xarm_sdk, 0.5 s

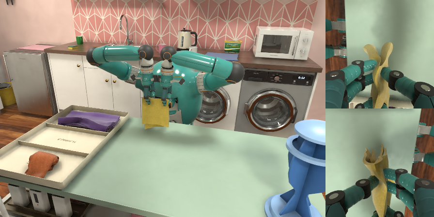R 421 -2 966, -3 5 -100, -100 -8 3, 4, tips 0 -9 143, 12 12 145, -12 13 145. L 415 77 965, -3 -5 -100, 100 7 -3, 3, tips 0 9 143, 12 -12 145, -12 -10 145. Base. Camera 1433 367 1408, -88 -26 -41, -29 96 1
right.set_servo_cartesian([421.0, -1.6, 965.9, 178.3, 2.8, -85.5])
right.set_gripper_position(30)
right.move_thumb(0.0, -9.3, 142.5)
right.move_index(11.5, 11.5, 144.8)
right.move_middle(-11.5, 12.9, 145.4)
left.set_servo_cartesian([414.7, 77.0, 965.1, -178.3, 3.0, 94.1])
left.set_gripper_position(21)
left.move_thumb(0.0, 9.1, 142.5)
left.move_index(11.5, -12.0, 145.2)
left.move_middle(-11.5, -10.4, 145.0)
base.move(0.0, 0.0, 0.0)

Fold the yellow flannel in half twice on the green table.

right.set_servo_cartesian([407.0, -12.2, 965.0, 178.4, 2.9, -89.9])
right.set_gripper_position(1)
right.move_thumb(0.0, 9.1, 132.7)
right.move_index(11.5, -4.3, 137.6)
right.move_middle(-11.5, -4.2, 138.0)
left.set_servo_cartesian([406.8, 67.8, 964.6, -178.4, 3.0, 89.7])
left.set_gripper_position(0)
left.move_thumb(0.0, -8.7, 133.0)
left.move_index(11.5, 5.3, 137.3)
left.move_middle(-11.5, 5.7, 137.3)
base.move(-0.1, -0.1, 0.0)
